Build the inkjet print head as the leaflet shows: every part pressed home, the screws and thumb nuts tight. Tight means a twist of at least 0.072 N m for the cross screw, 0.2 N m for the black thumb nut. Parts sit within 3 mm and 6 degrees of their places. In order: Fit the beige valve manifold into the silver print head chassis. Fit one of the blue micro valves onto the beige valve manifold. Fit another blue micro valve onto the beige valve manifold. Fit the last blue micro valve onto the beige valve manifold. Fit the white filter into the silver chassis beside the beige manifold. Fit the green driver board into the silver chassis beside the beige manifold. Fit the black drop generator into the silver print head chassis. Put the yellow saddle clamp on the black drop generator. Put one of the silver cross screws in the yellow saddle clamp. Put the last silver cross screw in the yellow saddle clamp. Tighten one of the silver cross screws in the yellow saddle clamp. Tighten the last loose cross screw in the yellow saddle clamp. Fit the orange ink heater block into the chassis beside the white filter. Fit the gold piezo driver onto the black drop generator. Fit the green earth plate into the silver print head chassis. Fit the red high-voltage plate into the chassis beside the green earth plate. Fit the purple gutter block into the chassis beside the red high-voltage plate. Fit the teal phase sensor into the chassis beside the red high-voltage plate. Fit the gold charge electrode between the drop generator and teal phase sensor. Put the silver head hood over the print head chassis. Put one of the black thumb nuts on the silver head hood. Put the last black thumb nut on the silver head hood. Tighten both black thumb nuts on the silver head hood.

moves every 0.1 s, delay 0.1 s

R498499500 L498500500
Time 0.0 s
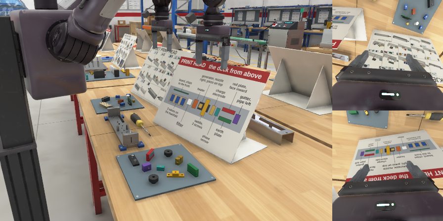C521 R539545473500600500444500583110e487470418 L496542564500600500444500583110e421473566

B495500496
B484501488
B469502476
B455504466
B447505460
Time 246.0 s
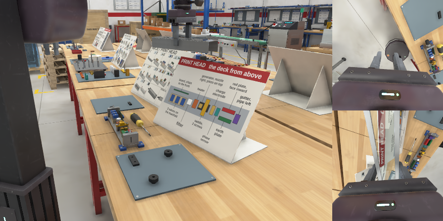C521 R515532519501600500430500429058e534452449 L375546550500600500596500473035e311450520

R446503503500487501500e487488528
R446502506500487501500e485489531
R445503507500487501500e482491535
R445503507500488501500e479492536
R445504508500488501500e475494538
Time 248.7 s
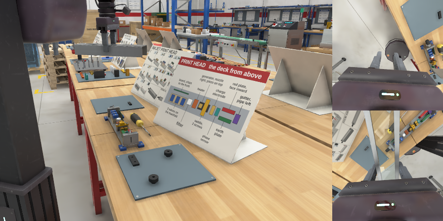C521 R444539529500600500473500404058e502444490 L375546550501600500596500472035e311450521

B497514468
B497519458
B496522450
B496526442
B496528436
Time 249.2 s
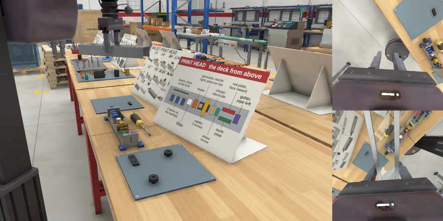C521 R448539524500600500461500408058e501444478 L382546554501600500592500460035e315450533

B496531430
B495533426
B495534423
B496534421
B496535421
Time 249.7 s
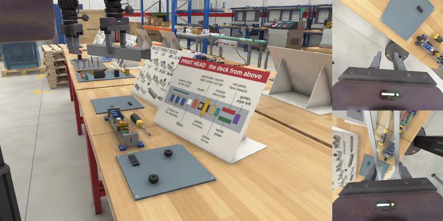C521 R454539513500600500438500422058e492444454 L398546559501600500577500437035e329450557

B495535421
B495533424
B496531428
B496530433
B496527439
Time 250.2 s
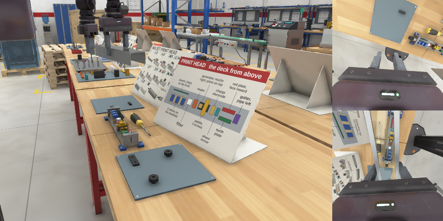C521 R457539500500600500418500443058e476444432 L417546560501600500556499417035e350450578

B496523446
B497520454
B497516463
B498512473
B498508483
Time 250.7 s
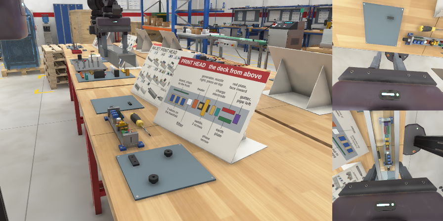C521 R456539490500600500408500460058e463444420 L429546557501600500539500408035e367450588

B499503492
hold
hold
hold
hold
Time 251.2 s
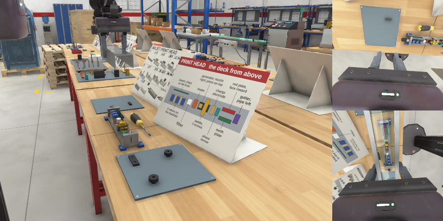C521 R456539489500600500407500463058e460444419 L431546556501600500536500407035e370450589

hold
hold
R499501498 L499502499
R499506498e500508501 L499507498e503507499
R499512498e500515501 L499512498e503514499
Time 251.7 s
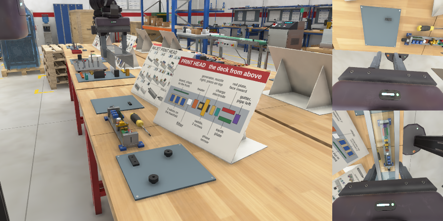C521 R456540489500600500407500463058e460444419 L431546557501600500536499407035e370450590

R500517498e500519501 L499517498e503519499
R500521499e501521502 L499522499e504521499
R499523499e501523502 L499524499e504522499
R499523499e501523502 L499523499e504522499
R498520498e500521501 L499520498e503521499
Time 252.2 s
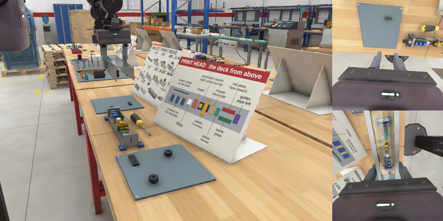C521 R456550489500600500407500463058e460454419 L431557556500600500536499407035e370460590

R499519498e500521501 L499520498e503521499
R499519499e501522501 L499520498e503521499
R499518499e500521501 L499519499e503520499
R499518499e500521501 L500518499e502520499
R499519498e500521501 L499519499e502521499
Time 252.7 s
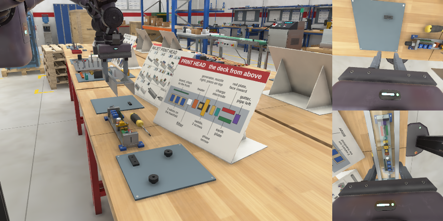C521 R456562489500600500407500463058e460466419 L431569556500600500536500407035e370472590

R499520498e500521501 L499520499e503521499
R499519498e500521501 L499519499e503521499
R499519499e500521501 L499520498e503521499
R499519499e500522501 L499520498e503521499
R499520499e500522501 L499520499e503521499
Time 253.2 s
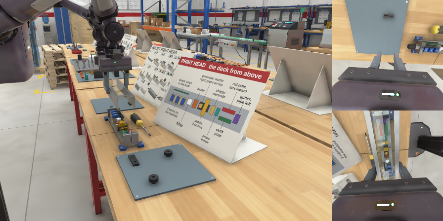C521 R456574489500600500407500463058e460478419 L431581556501600500536500407035e370483590

R499520499e500522501 L499520499e502522500
R500519498e500521501 L499520499e502521500
R500515498e499519500 L499516499e502519499
R499510499e499515500 L499510499e501515499
L499504498
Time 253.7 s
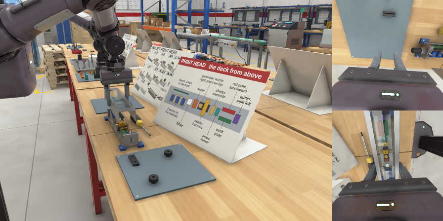C521 R456585489500600500407500463058e460489419 L431592556501600500536500407035e370495590

hold
R499499498
hold
hold
R501500499
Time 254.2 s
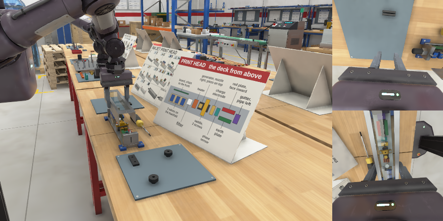C521 R456586489500600500407500463058e460491419 L431593556501600500536500407035e370496590

R503501499500499500500
R503506498
R502511498500499500500
R501511498
R500509498
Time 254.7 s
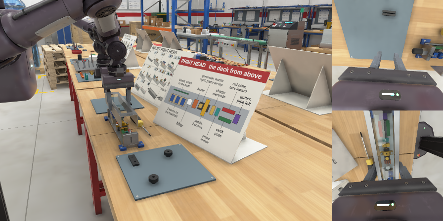C521 R458589488500600500407500462058e461492419 L431593556501600500536500407035e370496590

R499506498
R498503499
hold
hold
hold
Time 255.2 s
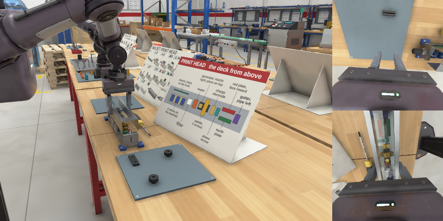C521 R458592488500600500407500462058e462494420 L431593556501600500536500407035e370496590

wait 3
R500499499
R500500499
R500501498
R500501498
R499502499
R499503499
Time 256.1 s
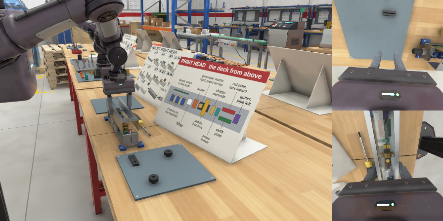C521 R458593488500600500407500462058e462495420 L431593556501600500536500407035e370496590

R500503499
R500503499
R499504499
R499504499501500500500
hold
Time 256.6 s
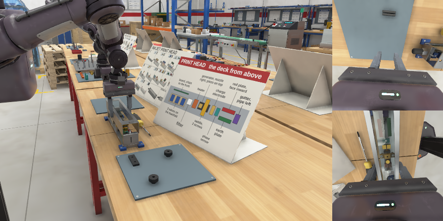C521 R458596489500600499407500462058e462496421 L431593556501600500536500407035e370496590

R500500498
hold
R499499499
hold
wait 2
R499502499
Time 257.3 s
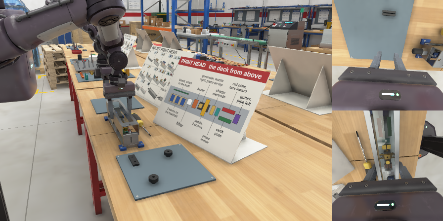C521 R458597489500600500407500462058e463497420 L431593556501600500536500407035e370497590

R499505499
R499506499
R500506499
R500505499
R499503499
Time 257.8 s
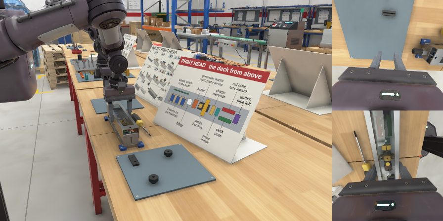C521 R458600489500600500407500462058e463498421 L431593556501600500536500407035e370496590

R499502499
R499503498
R499504498
R499504499
R499503499
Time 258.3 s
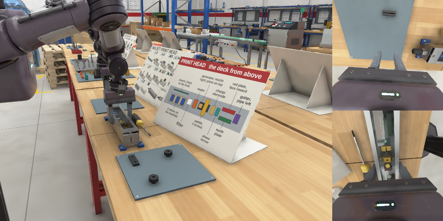C521 R458603489500600500407500462058e464500422 L431593556501600500536500407035e370497590

R499503498
R499502498
R500502499e499499503
R500500499
hold
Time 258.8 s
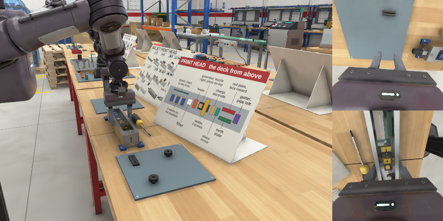C521 R458604489500600500407500462058e464501423 L431593556501600500536500407035e370497590

R499499499
hold
hold
R499500499500500500514
R499500499500500500512
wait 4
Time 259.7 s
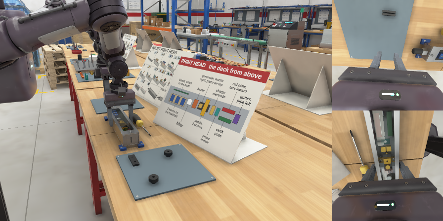C521 R458605489500600500407500462072e463500423 L431593556501600500536500407035e370497589

hold
hold
R499492498
R499484498
R499478498
R501475496500500500468
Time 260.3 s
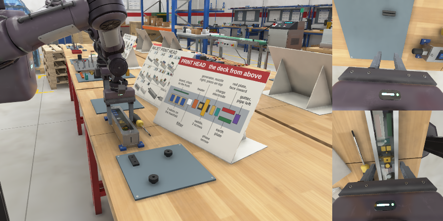C521 R458601489500600500407500462070e463499422 L431593556501600500536500407035e370497590

R510476486
R521480473
R532487460e495492463
R540494452e494496460
R542499451e494501462
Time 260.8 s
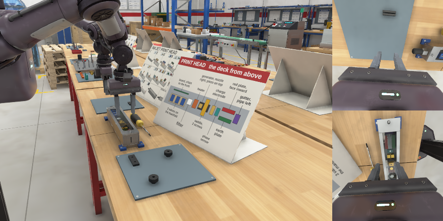C521 R467590478500600500407500462038e461493409 L431593556501600500536499407035e370497589

R541503452e494504468
R541506453e495506473
R540508454e496508478
R537512456e499516481
R534515459e501519485
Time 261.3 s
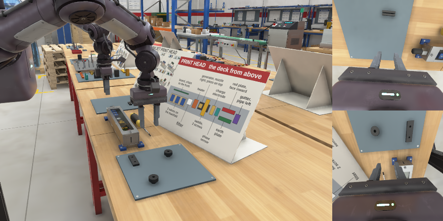C521 R490593452499600500407500462038e457495391 L431593556501600500536500407035e370497590

R527517467
R519516477
R510513486e503513498
R504509494e503513499
R500506497
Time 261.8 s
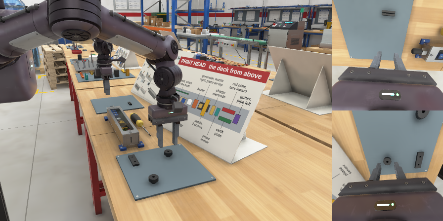C521 R503601437499600500407499462038e458503384 L431593556501600500536500407035e370497590

R499502499
R499500500
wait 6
R498499500
hold
R499499500
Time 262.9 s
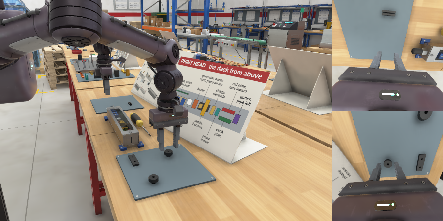C521 R504603436500600500407500462038e458505384 L431593556501600500536500407035e370497589

hold
hold
R499503500
R499506500
R499508500
R498509500
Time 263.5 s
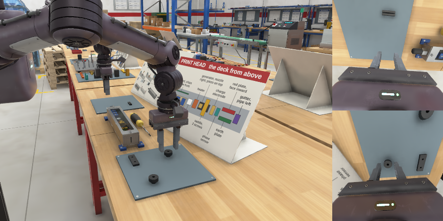C521 R504605436500600500407500462038e458506384 L431593556501600500536500407035e370497589

R498507500
R499503500e502506501
R500501500e502508500
Re502507501
R499500499
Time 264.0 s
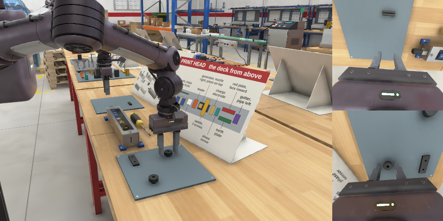C521 R504608436500600500407500462038e459509384 L431593556501600500536500407035e370497590

hold
hold
R499499500500500500462
hold
hold
hold
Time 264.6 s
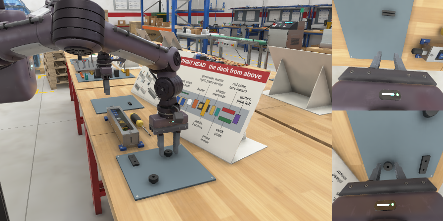C521 R504608436500600500407500462031e459510384 L431593556501600500536500407035e370497590

hold
hold
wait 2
R498492501
R497485504
R490481513500498500500
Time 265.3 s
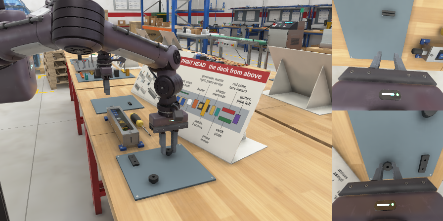C521 R504606437500600500407500462024e459509384 L431593556500600500536500407035e370497590

R482480524500497500500
R474480535500497500500
R468482543500496500500e507490523
R466483545500496500500e507488527
R467484546500496501500e506483532
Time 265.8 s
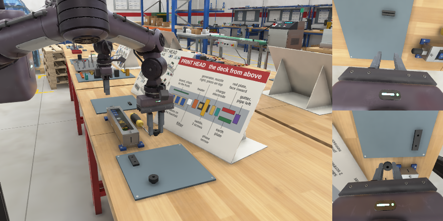C521 R491596454500600500410500457024e460505389 L431593556500600500536500407035e370497589

R466487546500496501500e505483535
R465489546500496500500e505489537
R465491547501496500500e505496539
R466492548501496501500e501490543
R467494547500497501500e497488547
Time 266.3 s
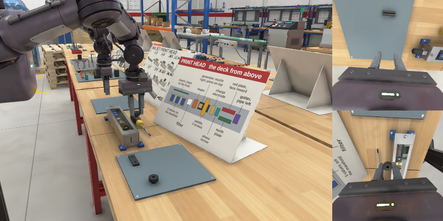C521 R473590480500600500413500450024e462498408 L431593556501600500536500407035e370497589

R467494546500497500500e495492547
R467495547501496500500e493497546
R467497547501496500500
R468499545501496500500
R471501541501496500500
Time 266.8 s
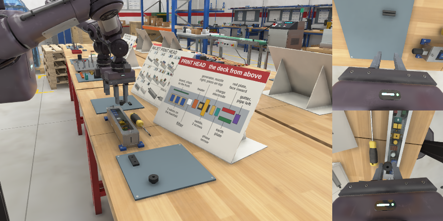C521 R455588506499600500417499444024e459494433 L431593556501600500536500407035e370497589

R477504532500496500500
R482506523500497500500
R488506513501498500500
R493506506
R497504502
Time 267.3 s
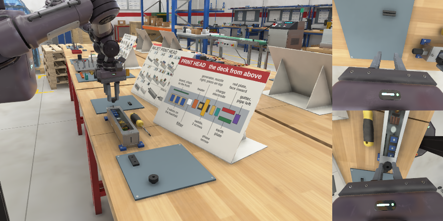C521 R445591521499600500420499440024e454497450 L431593556501600500536500407035e370497589

R499503500
hold
hold
hold
hold
hold
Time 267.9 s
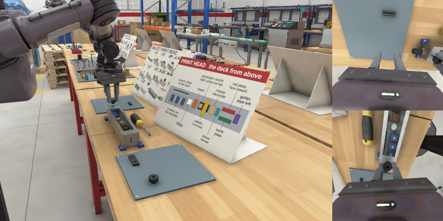C521 R445592521499600500420499440024e454498451 L431593556501600500536500407035e370497589

hold
R500499498
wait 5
R500500498
hold
R499499498
hold
hold
hold
R499502500
R499505500
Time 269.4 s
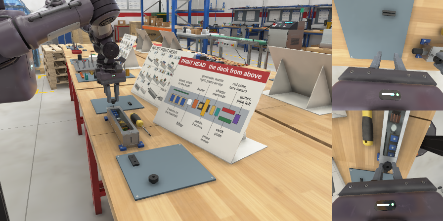C521 R445592521499600500420499440024e454498451 L431593556501600500536500407035e370497589

R499506500
R499505499
R499504498
R499504498e498500504
hold
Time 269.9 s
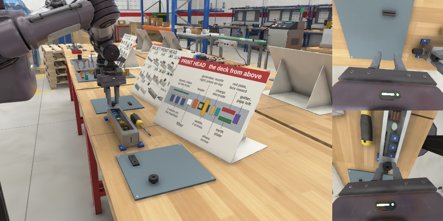C521 R445595521499600500420499440024e454500452 L431593556501600500536500407035e370497589

hold
hold
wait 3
R500500499500500499500
hold
R500500499500500499514
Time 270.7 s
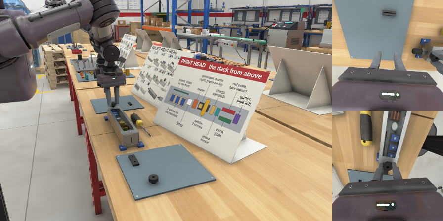C521 R445595521499600500420499440024e454499452 L431593556501600500536500407035e370497589

R500500499500500499511
hold
hold
hold
hold
hold
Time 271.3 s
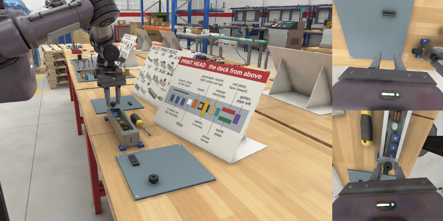C521 R445595522500600499420500440035e453499452 L431593556501600500536500407035e370497589

hold
R499493497
R500486495501499500503
R505484485501492500500
R510486473500483500500
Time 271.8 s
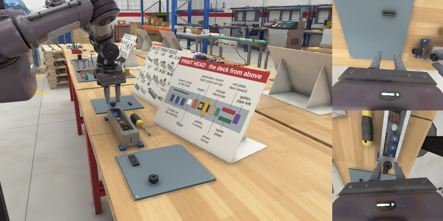C521 R445592521500600500421500439035e454497451 L431593556501600500536499407035e370497589

R514489461500477500500
R517492454500475500500
R519496450500475500500e506487458
R519499450499475500500e503487457
R518499450499476500500
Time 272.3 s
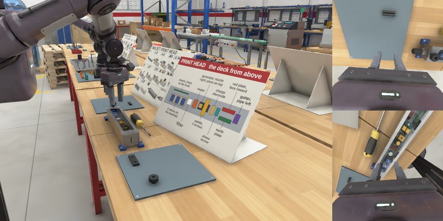C521 R453587500500600500452501412038e458490430 L431593556501600500536500407035e370497589

R518499450500477500500
R519500449500477500500
R520502448499477500500e494496458
R520502448499478500500
R520502449500478500500e494509455
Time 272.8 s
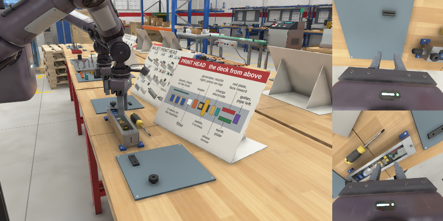C521 R464588473500600500494500400038e457486405 L431593556501600500536499407035e370497590

R519503449500478500500e495519453
R519504448500477500500e491520456
R520505448499477500500e487514462
R521506449499477499500
R520507450500477500500e486517469
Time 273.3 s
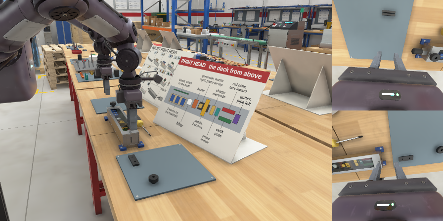C521 R476590445500600500536500407038e451494380 L431593556501600500536500407035e370497590

R519509450500477500500e486521470
R518511451499476500500
R519511453499476499500e488518480
R518511455500476499500e488519482
R515512458500476500500e490519485
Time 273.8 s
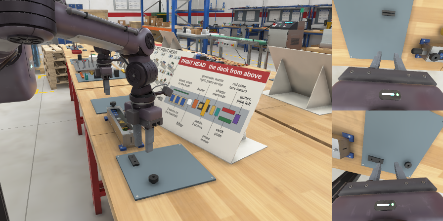C521 R487595418500600500573500431038e442504363 L431593556501600500536500407035e370497589

R512511467500479499500e494516491
R509510477499483499500e498510496
R505508486499489499500
R502506493
R500504497500499500500
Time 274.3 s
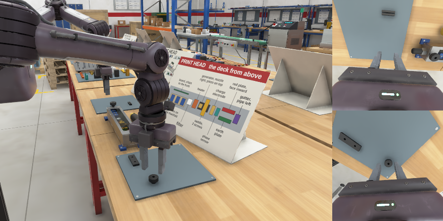C521 R493602402500600500592500460038e438512358 L431593556500600500536500407035e370497589

R499502499e503503502
R499501500e502503501
hold
hold
R498499500
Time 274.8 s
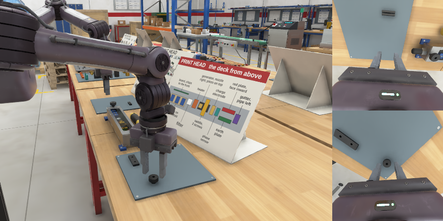C521 R494603401500600500592500461038e438513357 L431593556500600500536500407035e370497589

hold
hold
R499499500
hold
hold
hold
R498499501
R498499502
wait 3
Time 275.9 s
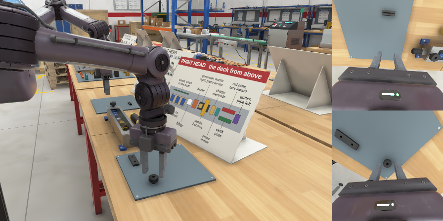C521 R493603401500600500592500461038e438513357 L431593556501600500536500407035e370497589

R498502500
R498506500
R498508500
R499508501
R499506501e503505501
R499503501
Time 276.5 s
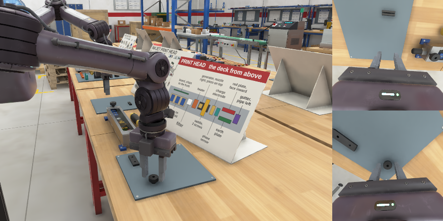C521 R493607401500600500592500461038e439514358 L431593556501600500536500407035e370497589

hold
R499500500
R499499500500500500462
hold
hold
hold
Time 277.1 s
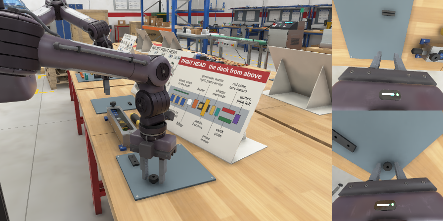C521 R493608402500600500592500461038e439515358 L431593556500600500536500407035e370496590

hold
hold
hold
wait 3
R498493501 L500499496500496500500
R498486503500498500500 L501499492500490500500
